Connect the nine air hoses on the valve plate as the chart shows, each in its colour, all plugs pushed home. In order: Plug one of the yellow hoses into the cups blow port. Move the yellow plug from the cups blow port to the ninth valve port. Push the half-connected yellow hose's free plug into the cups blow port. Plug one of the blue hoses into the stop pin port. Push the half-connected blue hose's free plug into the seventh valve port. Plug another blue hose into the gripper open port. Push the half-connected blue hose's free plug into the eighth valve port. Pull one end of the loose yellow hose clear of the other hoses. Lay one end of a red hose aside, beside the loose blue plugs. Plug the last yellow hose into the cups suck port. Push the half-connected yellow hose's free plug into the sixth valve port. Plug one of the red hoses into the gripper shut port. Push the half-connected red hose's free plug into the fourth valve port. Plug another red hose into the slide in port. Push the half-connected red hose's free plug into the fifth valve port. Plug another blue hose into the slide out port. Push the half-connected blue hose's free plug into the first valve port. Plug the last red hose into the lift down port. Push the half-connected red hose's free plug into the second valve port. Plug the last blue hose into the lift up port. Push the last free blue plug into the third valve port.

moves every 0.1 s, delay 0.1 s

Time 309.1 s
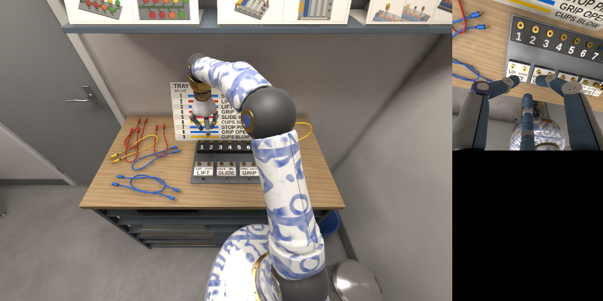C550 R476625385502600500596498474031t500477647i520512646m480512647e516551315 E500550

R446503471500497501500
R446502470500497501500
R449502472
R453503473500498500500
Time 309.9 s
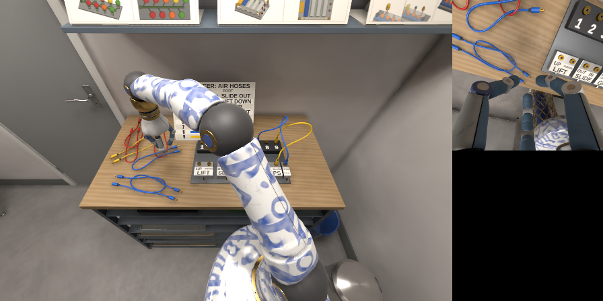C550 R441627366502600501598498480031t500477647i520512646m480512647e499555310 E500550

hold
R501500500
hold
B500504500
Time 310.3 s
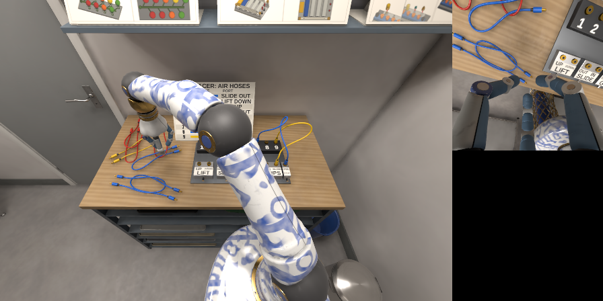C550 R440627366502600501598498480031t500477647i520512646m480512647e499555310 E500550

B500511500
B500519499
B500526499
B500532499
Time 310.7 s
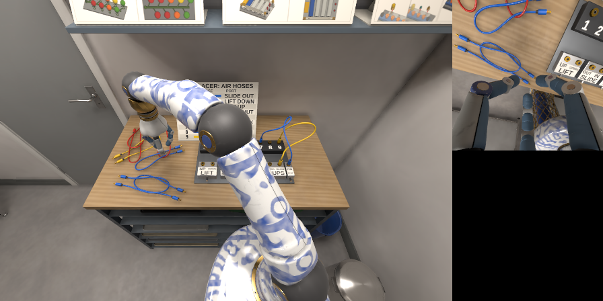C550 R440627366502600501598498480031t500477647i520512646m480512647e499555310 E500550

B500538499
B500543499
B500545499
B500546499
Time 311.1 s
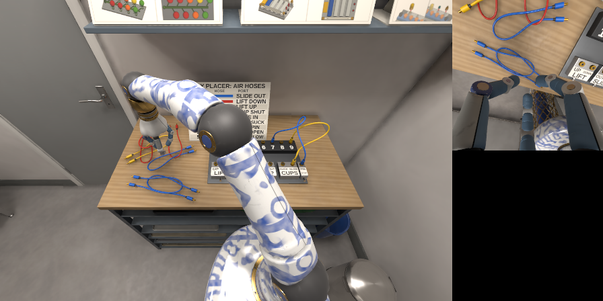C550 R441627366502600501598498480031t500477647i520512646m480512647e499555310 E500550

B500547499
B501546499
B501542499
B500538499
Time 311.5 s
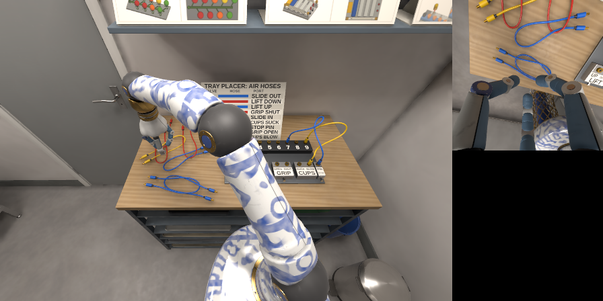C550 R441627366502600501598498480031t500477647i520512646m480512647e500555310 E500550

B500533499
B500527500
B500520500
B500511500
